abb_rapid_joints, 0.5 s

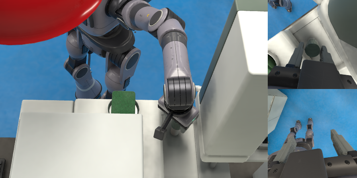R joints 138 44 -97 90 -54 115 -128, 376 -251 1308, 0 0 -100, 0 -100 0, 94. L joints -19 135 -11 35 134 -114 136, 287 659 1300, -18 0 -98, -3 100 0, 45. Torso joints 436. Camera 725 873 2243, -39 -34 -86, -71 71 4
T_ROB_R: MoveAbsJ [137.7,43.8,-97.3,89.7,-54.0,115.1,-128.0], vmax, fine, tool0;
T_ROB_R: g_MoveTo 94.0;
T_ROB_L: MoveAbsJ [-19.0,134.8,-10.8,34.8,133.8,-114.4,135.7], vmax, fine, tool0;
T_ROB_L: g_MoveTo 45.0;
Set_torso [436.1];

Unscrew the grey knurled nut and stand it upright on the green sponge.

T_ROB_L: MoveAbsJ [-6.4,134.6,-10.4,51.2,125.4,-106.8,100.4], vmax, fine, tool0;
